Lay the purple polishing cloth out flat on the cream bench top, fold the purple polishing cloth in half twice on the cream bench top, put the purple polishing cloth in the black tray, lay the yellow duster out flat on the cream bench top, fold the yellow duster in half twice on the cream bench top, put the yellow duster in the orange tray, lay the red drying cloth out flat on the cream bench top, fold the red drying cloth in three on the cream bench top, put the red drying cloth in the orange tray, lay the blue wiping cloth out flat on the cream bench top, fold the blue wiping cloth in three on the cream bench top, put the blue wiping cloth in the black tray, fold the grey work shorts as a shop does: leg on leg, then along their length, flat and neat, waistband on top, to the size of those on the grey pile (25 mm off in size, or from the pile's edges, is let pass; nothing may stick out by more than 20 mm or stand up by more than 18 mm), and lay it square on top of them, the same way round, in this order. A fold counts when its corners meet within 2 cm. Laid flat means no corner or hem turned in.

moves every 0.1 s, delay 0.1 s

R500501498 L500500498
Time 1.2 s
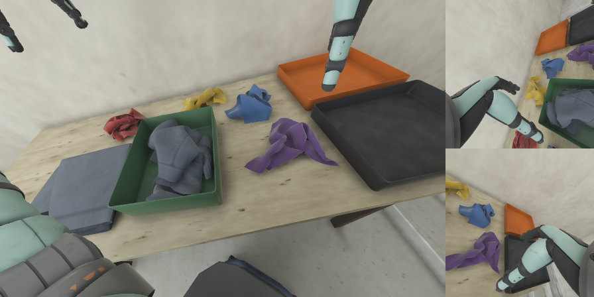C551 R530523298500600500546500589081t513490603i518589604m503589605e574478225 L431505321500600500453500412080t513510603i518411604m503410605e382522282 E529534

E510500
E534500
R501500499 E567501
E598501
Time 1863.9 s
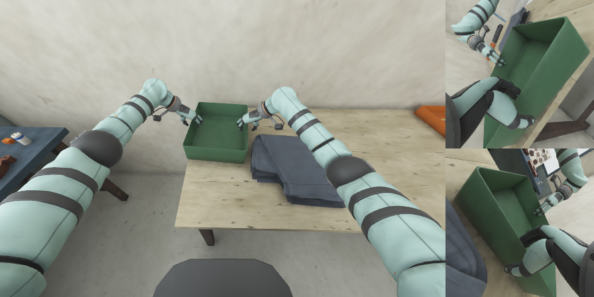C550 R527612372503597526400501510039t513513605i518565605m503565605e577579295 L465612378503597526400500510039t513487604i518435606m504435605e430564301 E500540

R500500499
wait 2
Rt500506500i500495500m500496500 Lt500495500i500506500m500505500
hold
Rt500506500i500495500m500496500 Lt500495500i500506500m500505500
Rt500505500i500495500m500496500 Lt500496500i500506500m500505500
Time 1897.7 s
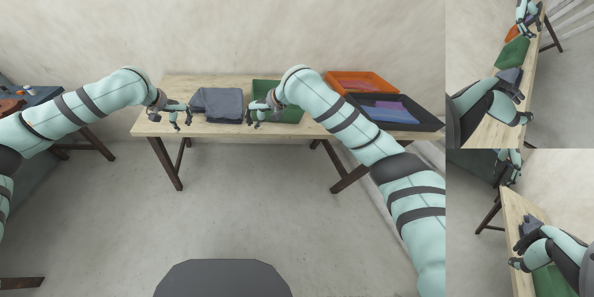C550 R527587351501600500429500570013t512526604i517552606m504553605e596570291 L464587350499600500429500429027t513481605i518441605m503441605e392553286 E500540

hold
R504502499t500497501i500503500m500503500 L501504500502499498500t500503500i500497500m500497500
R509502499t500492501i500509500m500508500 L501506500505498496500t500509500i500491500m500491500
R513503499t500487500i500514500m500513500 L502509501507496494500t500514500i500486500m500486500
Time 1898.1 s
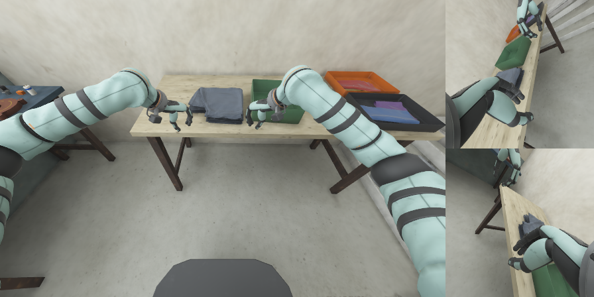C550 R528587351501600500429501570016t512525605i518553606m504554606e596570291 L465588350501600502430503429031t513482605i518439605m503439605e392554285 E500540

R517505499t500483500i500517500m500516500 L503512503509495492500t500517500i500484500m500484500
R519506500t500482500i500517500m500517500 L503515503510495492500t500518500i500483500m500483500
R519505500t500481500i500517500m500518500 L503515503510495492500t500517498i500486500m500483500
R519505499t500482499i500517499m500518500 L503515502510495491500i500491499m500489500
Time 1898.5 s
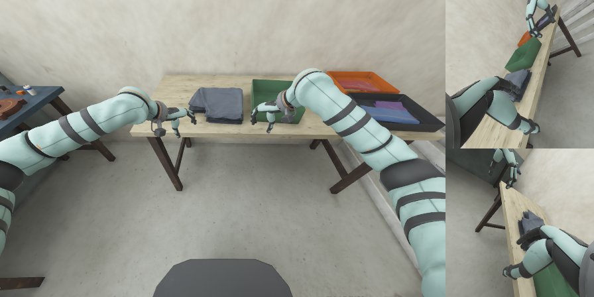C550 R536589351501600500429500570056t512505605i518574606m504574606e601571288 L466593352512598516437520425072t513503605i518418605m503419605e389560282 E500540

R518505499t501487498i500512498m500513499 L504515502510495491500i500495499
R518506499 L504516503510495492500
R517505499 L504518505511495492500t500501500
R517506499t500499500 L504520506512495493500
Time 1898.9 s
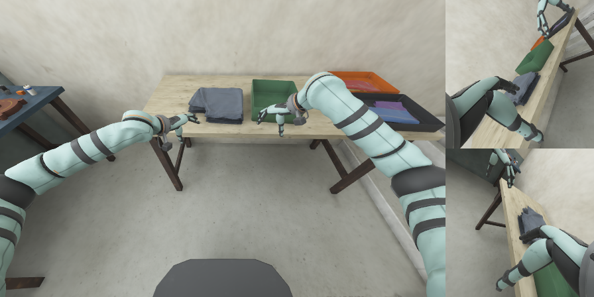C550 R544591352501600500429500570081t513490603i518586605m504589605e605571284 L468599354522592532446539425080t513510603i518411604m503411605e388572277 E500540

R517506499500500500500 L504521507512495493500
R516506499 L505521508512496493500
R516506499 L506522507512496493500
R516506499 L505522507512495493500
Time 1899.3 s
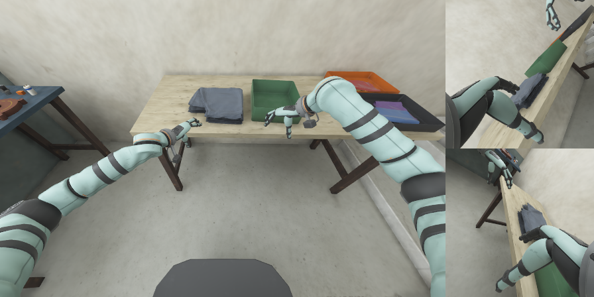C550 R551594352500600500429500570081t513489603i517585605m504590605e609572280 L470608358530582549456557431080t513511603i518411604m503411605e393589271 E500540

R516506499 L505521507511495493500
R513505499 L504517505509496495500
R509503499 L503513503507497496500
R504502499 L502508502
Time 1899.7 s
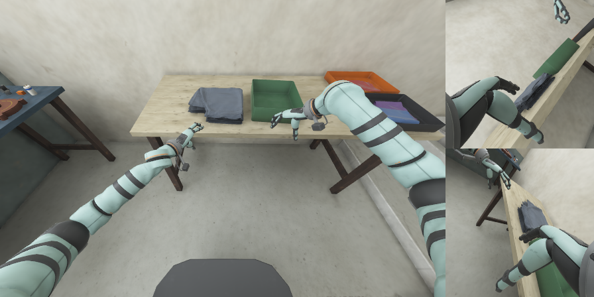C550 R557596352500600500429500570081t513489603i517585605m504590605e611573277 L472615362533571562466570437080t513511603i518411604m503411605e403605263 E500540

hold
hold
hold
R498505496501500501500
R497510493503501503500
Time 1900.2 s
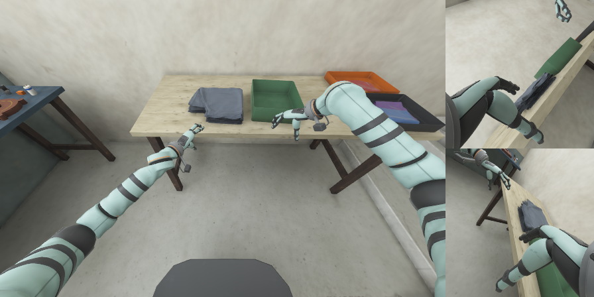C550 R558596352500600500429500570081t513489603i517585605m504590605e612573277 L473617362533570564467572439080t513511603i518411604m503411605e406608262 E500540

R496516491505502505500e503520485
R495521488506502506500
R494523487507502506500
R493523487507502506500
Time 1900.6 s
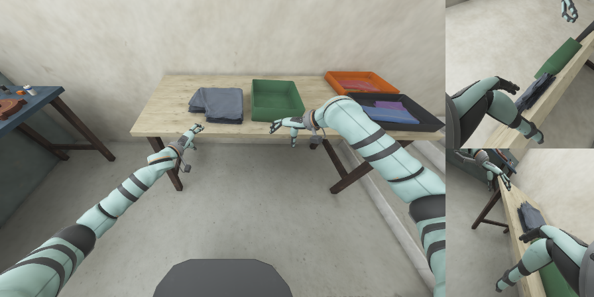C550 R556603348494600507431491572081t513489603i517585605m504590605e613581270 L473617362533570563467572439080t513511603i518411604m503411605e406608262 E500540

R493523487506502506500
R493523487506502506500
R493524487507502506500
R494523487507502506500
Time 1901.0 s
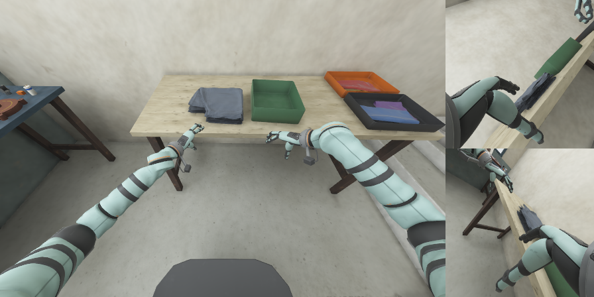C550 R553613343485597517435477572081t513489603i517585605m504590605e614591260 L473617362533570563467572439080t513511603i518411604m503411605e406608262 E500540

R495518489505502505500
R497512493504501503500
R498507496
hold
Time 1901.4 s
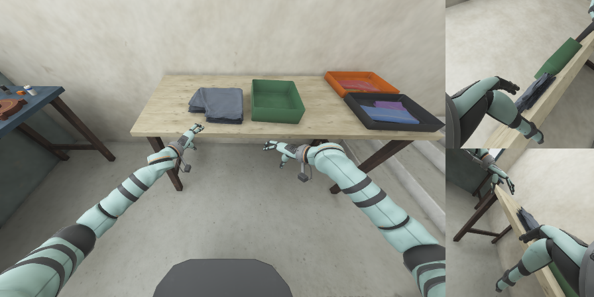C550 R551620339479594526439467572081t513489603i517585605m504590605e612599251 L473616362533570564467572439080t513511603i518411604m503411605e406608262 E500540

hold
hold
E492497
E469489
E436477
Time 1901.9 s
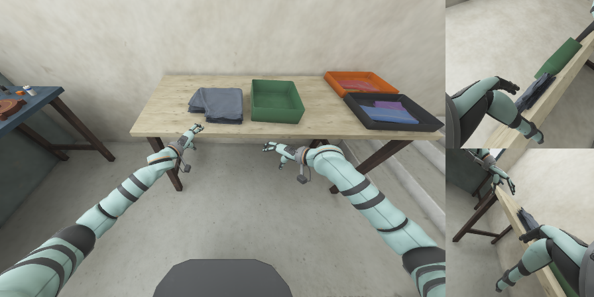C550 R549621339478594526438466571081t513489603i517585605m504590605e612600251 L472617362533570564468572438080t513511603i518411604m503411605e406608261 E500540

E405466
E385459
E383459
E399464
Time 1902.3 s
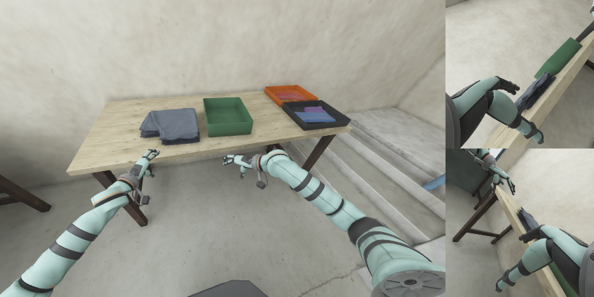C542 R509624348471594517418466546081t513489603i517585605m504590605e597603286 L428619343509570571491572431080t513511603i518411604m503411605e401611226 E479533

E431475
hold
hold
hold
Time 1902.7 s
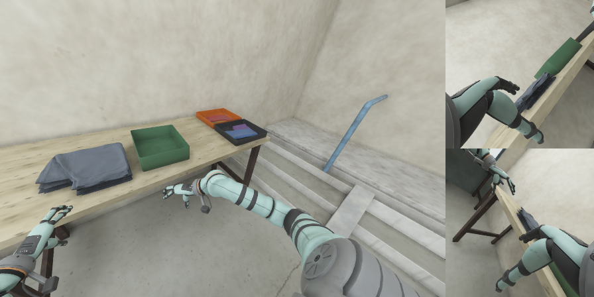C533 R466627342467594506407466514081t513489603i517585605m504590605e571606315 L392623310484570570515572432080t513511603i518411604m503411605e407614190 E459525

hold
hold
hold
hold
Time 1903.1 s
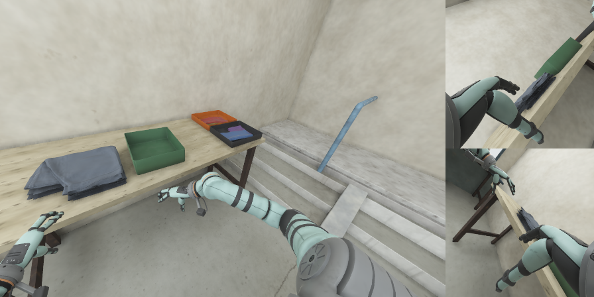C532 R465628342467594505407467513081t513489603i517585605m504590605e569606316 L391623308483570570516572432080t513511603i518411604m503411605e408615188 E458525

hold
hold
hold
hold
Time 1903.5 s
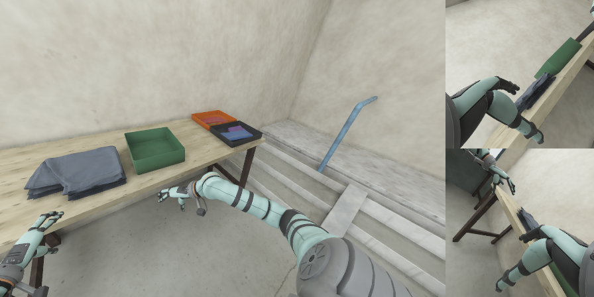C532 R465628342467594505407467513081t513489603i517585605m504590605e569606316 L391623308483570570516572432080t513511603i518411604m503411605e408615188 E458525

done
